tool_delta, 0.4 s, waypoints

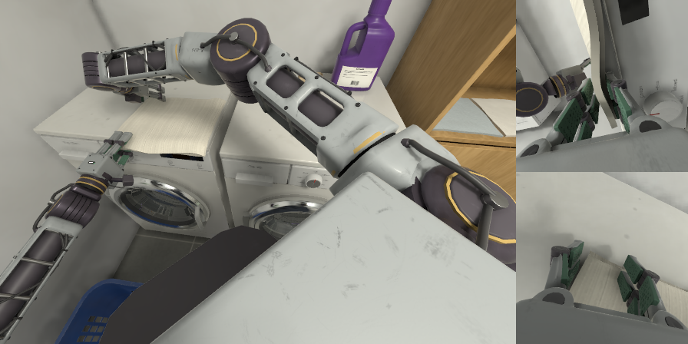R -391 385 675, 0 67 75, 100 -1 1, 69. L -406 412 452, 13 -6 99, 0 100 6, 22. Camera 423, 0 78 63, 100 0 0

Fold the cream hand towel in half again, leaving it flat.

R498500501500500500500 L500500500
